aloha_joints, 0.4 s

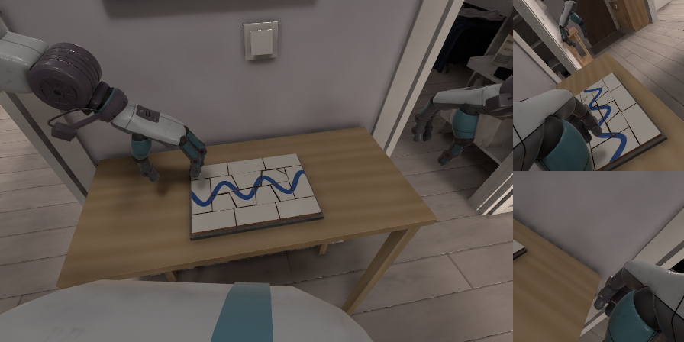R joints 34 114 -25 110 110 -25 -5, 614 -575 147, 1 0 -100, 98 21 1, 56, tips 21 20 153, 30 96 155, 6 96 155. L joints 143 42 -122 127 88 -30 8, 552 -4 111, 0 0 -100, -25 97 0, 68, tips 22 -14 153, 30 -102 155, 6 -102 155. Torso joints 381. Camera 153 -208 525, 70 4 -71, 4 -100 -1
[2.492, 0.733, -2.126, 2.218, 1.541, -0.528, 0.132, 0.57, 0.022, -0.014, 0.153, 0.030, -0.102, 0.155, 0.006, -0.102, 0.155, 0.590, 1.987, -0.435, 1.921, 1.921, -0.438, -0.081, 0.47, 0.021, 0.020, 0.153, 0.030, 0.096, 0.155, 0.006, 0.096, 0.155, 0.381]

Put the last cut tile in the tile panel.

[2.370, 0.925, -1.956, 2.381, 1.073, -0.843, 0.832, 0.57, 0.022, -0.013, 0.153, 0.030, -0.102, 0.155, 0.006, -0.101, 0.155, 0.597, 1.988, -0.438, 1.920, 1.926, -0.442, -0.086, 0.47, 0.021, 0.019, 0.153, 0.030, 0.096, 0.155, 0.006, 0.096, 0.155, 0.379]
